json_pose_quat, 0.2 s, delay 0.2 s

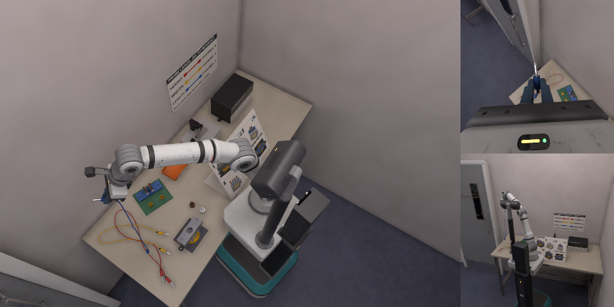R 331 564 630, 23 48 -84, 90 -43 0, 13. Base. Camera -223 582 1592, 35 -38 -85, -70 -71 3
{"arm": {"position": [0.331, 0.564, 0.630], "rotation": [0.149, -0.811, -0.514, -0.236], "gripper": 0.013}, "base": [0.000, 0.000, 0.000]}

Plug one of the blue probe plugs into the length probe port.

{"arm": {"gripper": 0.000}}
